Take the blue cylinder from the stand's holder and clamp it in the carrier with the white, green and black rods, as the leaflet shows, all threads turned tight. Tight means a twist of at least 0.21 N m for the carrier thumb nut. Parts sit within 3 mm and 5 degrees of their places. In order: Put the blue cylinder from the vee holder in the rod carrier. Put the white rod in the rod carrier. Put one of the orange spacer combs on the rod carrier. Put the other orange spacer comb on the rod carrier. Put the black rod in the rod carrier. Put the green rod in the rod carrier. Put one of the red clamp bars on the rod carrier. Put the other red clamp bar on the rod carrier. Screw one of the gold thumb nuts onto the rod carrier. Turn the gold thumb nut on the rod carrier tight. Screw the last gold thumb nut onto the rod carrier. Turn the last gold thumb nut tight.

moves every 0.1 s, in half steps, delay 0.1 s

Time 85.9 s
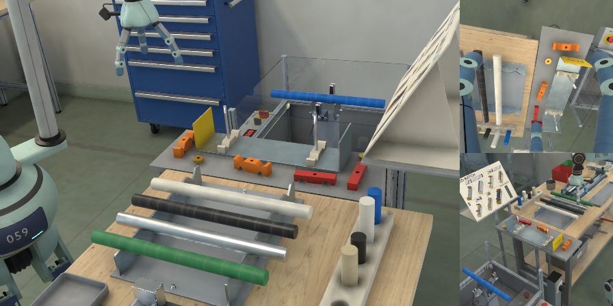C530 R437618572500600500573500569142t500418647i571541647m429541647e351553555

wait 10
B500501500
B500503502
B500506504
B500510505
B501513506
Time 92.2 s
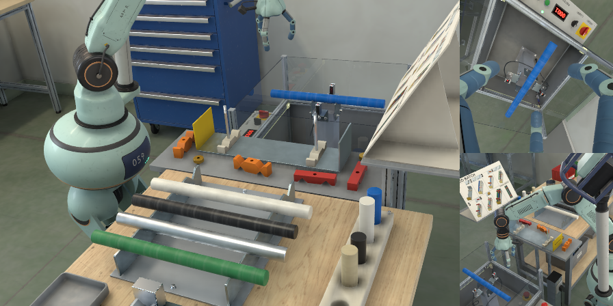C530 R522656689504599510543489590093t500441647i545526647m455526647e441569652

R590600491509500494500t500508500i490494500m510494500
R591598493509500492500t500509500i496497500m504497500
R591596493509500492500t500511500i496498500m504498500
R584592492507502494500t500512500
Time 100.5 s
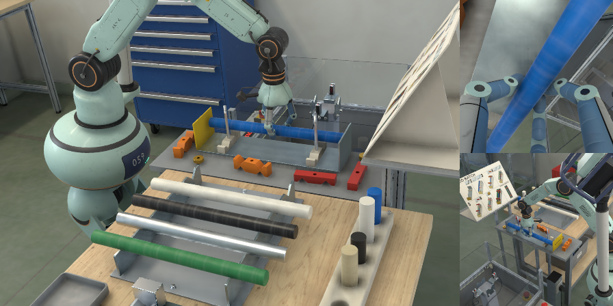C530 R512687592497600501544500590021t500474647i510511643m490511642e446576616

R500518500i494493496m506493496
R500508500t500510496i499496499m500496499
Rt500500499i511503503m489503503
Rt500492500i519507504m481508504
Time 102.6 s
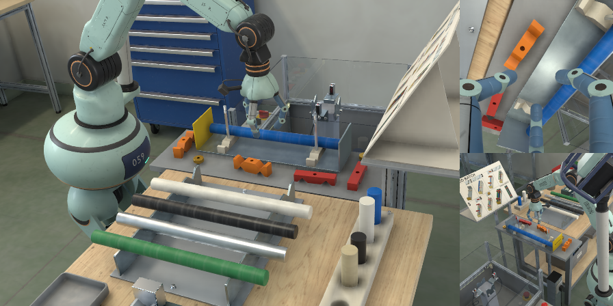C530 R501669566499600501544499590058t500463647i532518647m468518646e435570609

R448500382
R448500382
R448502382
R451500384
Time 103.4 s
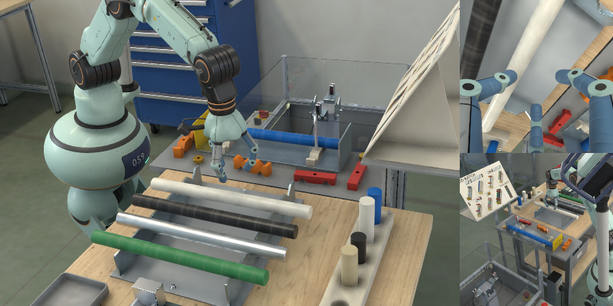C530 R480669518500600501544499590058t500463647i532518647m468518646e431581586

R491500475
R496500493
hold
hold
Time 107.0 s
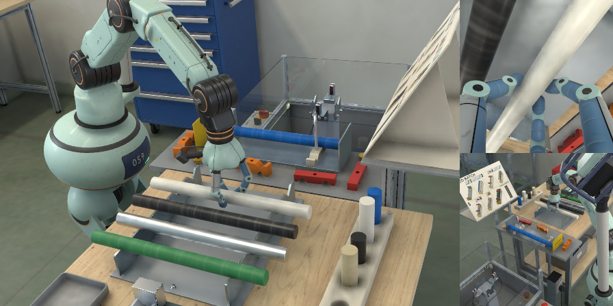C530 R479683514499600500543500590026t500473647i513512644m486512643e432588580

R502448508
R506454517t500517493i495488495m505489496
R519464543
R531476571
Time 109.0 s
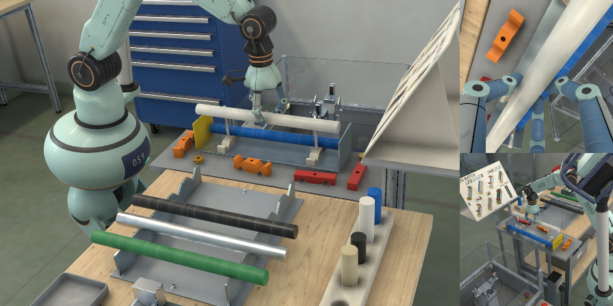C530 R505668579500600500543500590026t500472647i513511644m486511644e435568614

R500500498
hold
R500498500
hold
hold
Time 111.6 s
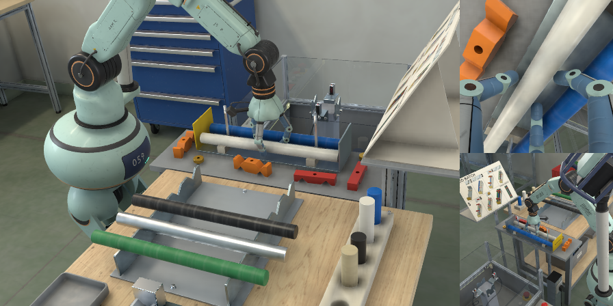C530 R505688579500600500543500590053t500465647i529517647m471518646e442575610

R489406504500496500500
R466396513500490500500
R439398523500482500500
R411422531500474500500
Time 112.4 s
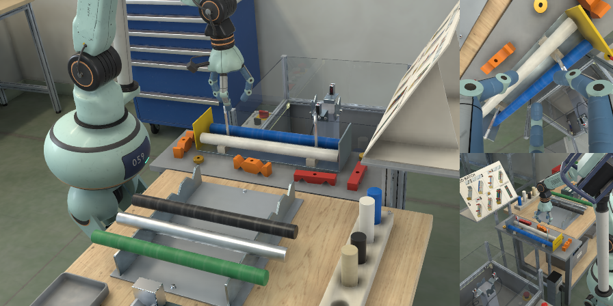C530 R480656588502600499518500598053t500465647i529517647m470518646e411554625

R379512544498462502500
R390524542500466502500
R409538534500472502500
R443552520500482502500
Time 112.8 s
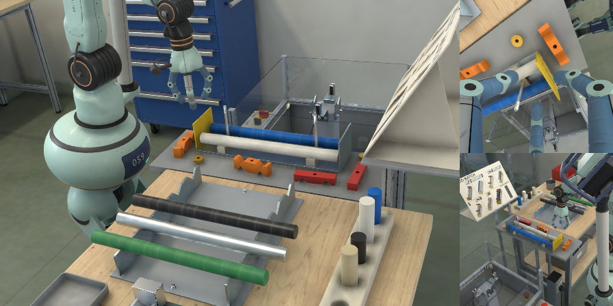C530 R454659597503600499491501600053t500465647i529517647m470518646e391549636

R475562509
R494566501
R500564500498500500500
R498556500
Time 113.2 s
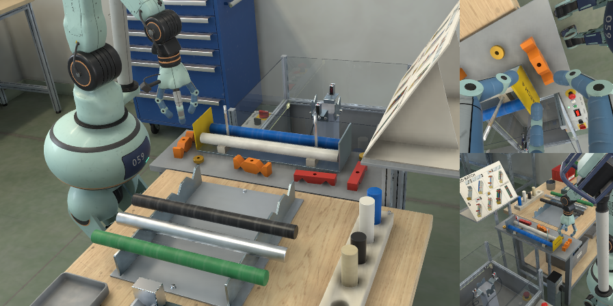C530 R447671600503600500483501599053t500465647i529517647m470518646e392549635

R498544502
R500524500
R500508500
hold
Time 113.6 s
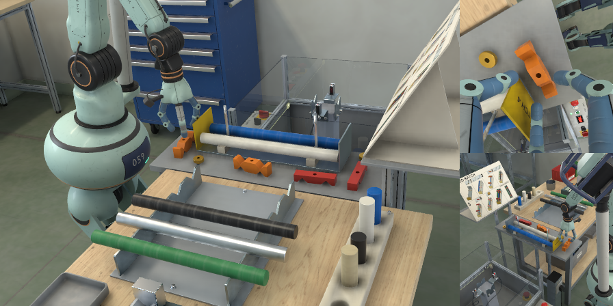C530 R447681600503600499483502598053t500465647i529517647m470518646e399550631

hold
R500514500500500498500t500498500i503502500m498501500
R500528500t500497500m497501500
R500534500i503502500
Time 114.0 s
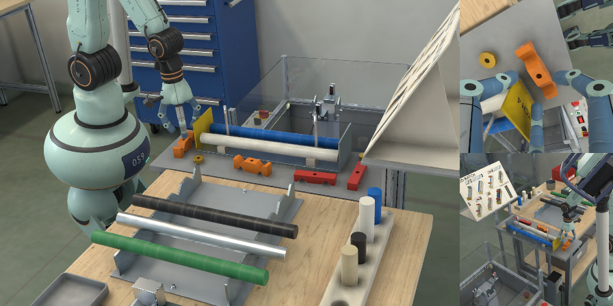C530 R446682600503600499483502598054t500465647i530517647m470518646e400550630

R500534500
R500532500
R500530500
R500518500
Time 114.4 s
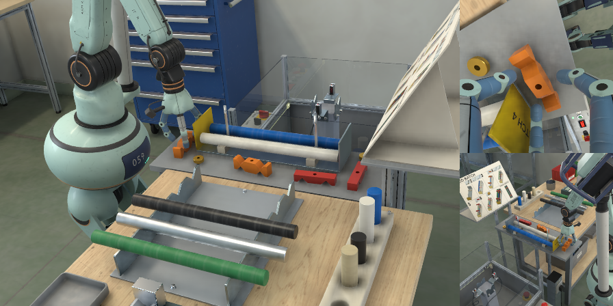C530 R446689600503600499483502598060t500462647i533519647m468519646e407552626

hold
hold
Rt500506500i495497500m505497500
Rt500512500i490494500m510494500
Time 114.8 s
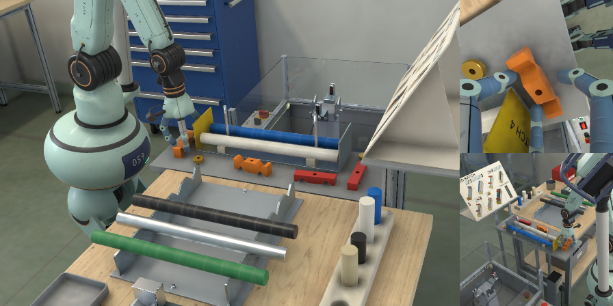C530 R446692600504600499483502598060t500462647i533519647m468519646e409553625

Rt500512500i490494500m510494500
Rt500513500i489494500m510494500
Rt500513500i489494500m510494500
Rt500501500i497498500m503499500
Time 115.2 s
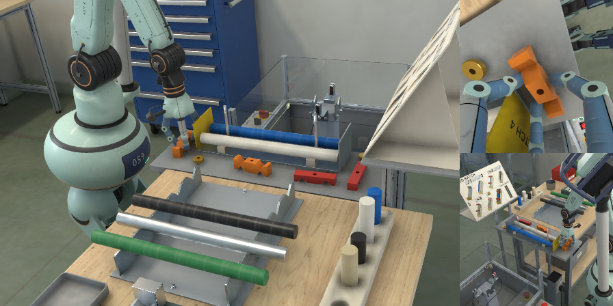C530 R446692600504600499483502598036t500475647i523513647m477513647e409553625

Rt500502498i495497497m504499498
R500502502502500500500t500505496i490494494m507498496
Rt500507496i488493493m509497495
hold
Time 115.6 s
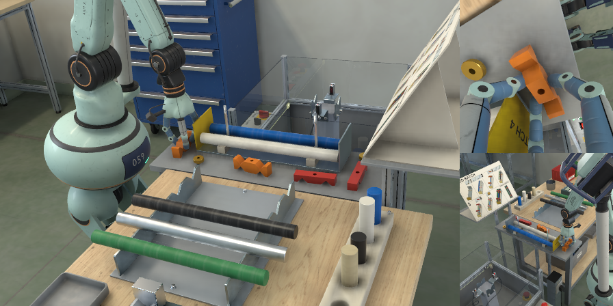C530 R447692600504600499483501598029t500479646i521513647m481510646e409553625

Rt500507498i487491495m509498497
Rt500507498i488492495
Rm508500498
R500496500i488491495
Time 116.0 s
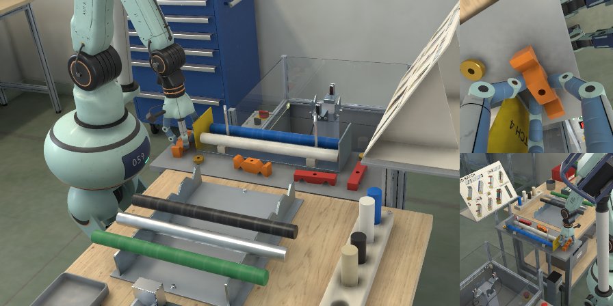C530 R447692600504600499483501599027t500480646i521513647m482509645e409553625

R498478500
R498454500
R500432500
R500418500
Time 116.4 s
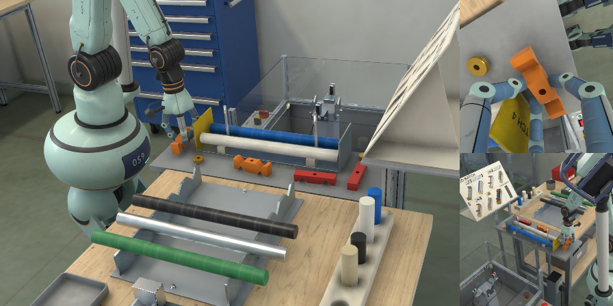C530 R446687600504600499483501599027t500481646i522513647m483509645e404551628

R500410498i487490494m508501498
R500412498
R500416500
R506422499
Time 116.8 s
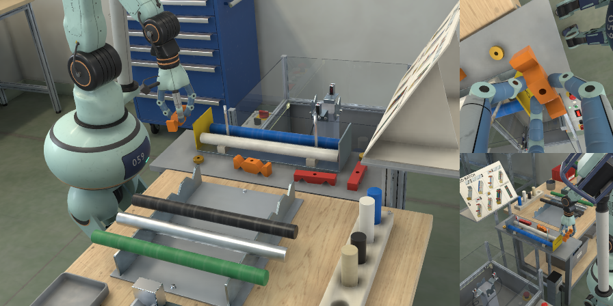C530 R446668600504600499483502599027t500481646i522513647m484510645e389549638

R526440497
R552458495501502504500
R584474490501506504500t501505498i486490493m506501498
R608488487501508504500
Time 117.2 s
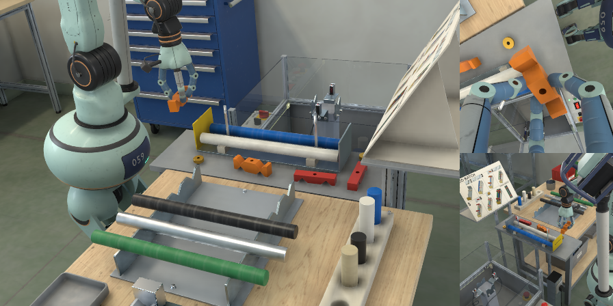C530 R452655599503600499483501599027t500481646i523512647m484510645e386549639

R610500487503506503500
R600508489503506503500
R572514493
R544516497500502500500t501505498m506502498
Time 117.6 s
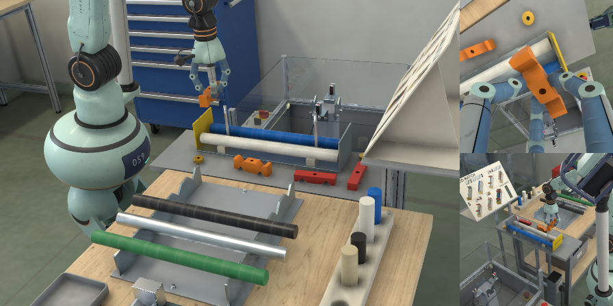C530 R474654597499600500489500599027t500481646i523512647m484510645e404551629

R518510498
hold
hold
R500502500
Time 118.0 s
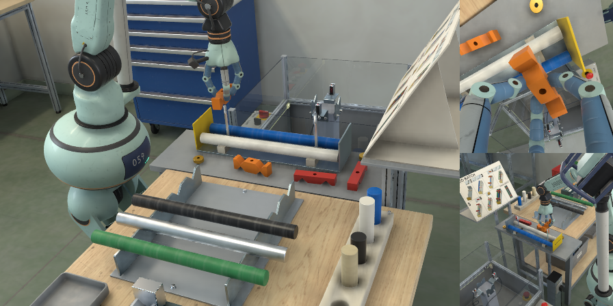C530 R480656596499600500489500599027t500481646i523512647m484510645e410553627

R500506500502504500500
R500508500502506502500
R500510500502508502500
R500512500502508502500
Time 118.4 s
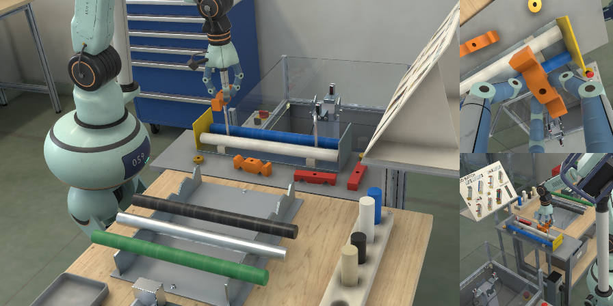C530 R480657596498600501492499600027t500481646i523512647m484510645e410553627

R500512498
R500510498
R500510500
R500510500
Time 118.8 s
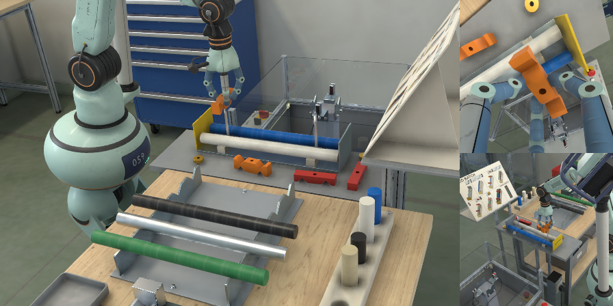C530 R480660596498600502495498600027t500481646i523512647m484510645e412554626

hold
hold
R500504500t501505498i485491493m505502499
R500522500
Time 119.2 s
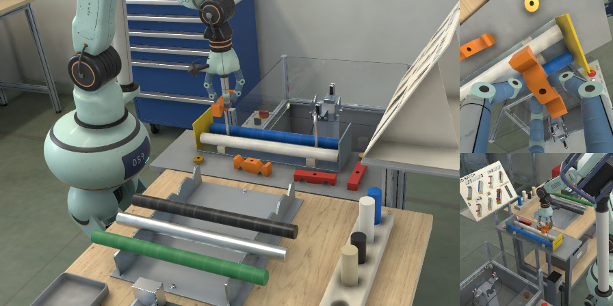C530 R480661596498600502495498600027t500481646i523512647m484510645e413554626

R500542500500500502500
R500558500
R502564500t500506497i487492494m507495496
R502558502
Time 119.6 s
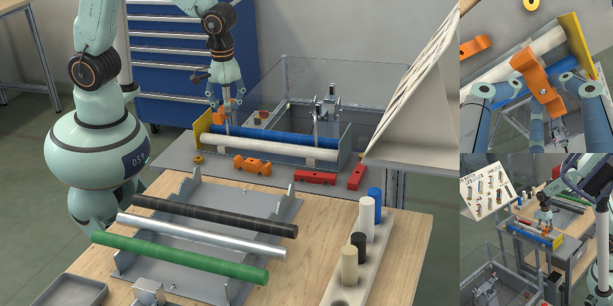C530 R480669596497600502495497600027t500481646i522513647m483510646e417556624

R500548502498500500500
R500534500
R500522500500500500500t500504498i490494496m505500498
Rt500501500i497498499m502500500
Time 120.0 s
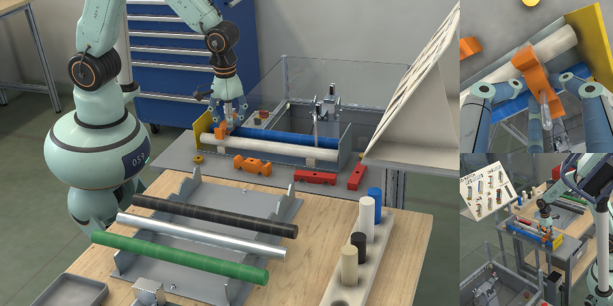C530 R480680596496600502495498600025t500482645i522513647m484506644e423559621

R500502500t500499500i501501500m499501500
Rt500497500i503501500m497502500
Rt500495500i504502500m495503500
Rt500491501i504502500m492507502
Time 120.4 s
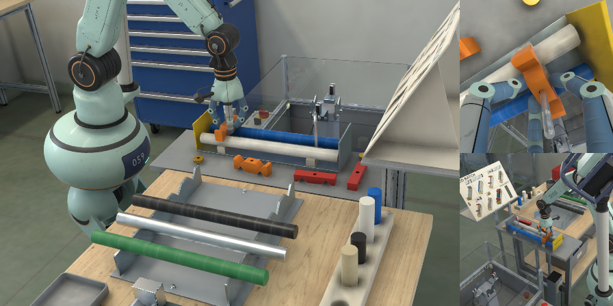C530 R480681596496600502495498600028t500480645i524514647m483507644e424559621

Rt500492501i502501499
R500500500t500495501i500500499
Ri499499500m498502501
hold
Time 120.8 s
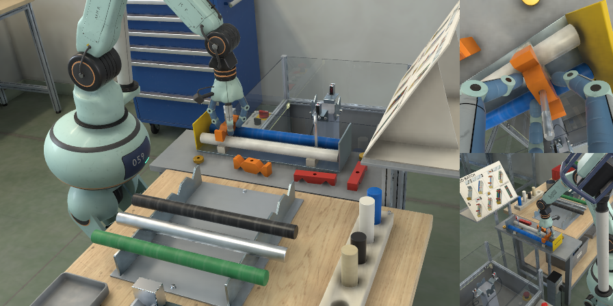C530 R480681596496600502495498600042t500471646i526516646m476513646e424559621

hold
R498476500m499501500
R498448500t500496500i503502499m496503500
R500422498500502500500
R503402493500504500500i503501500
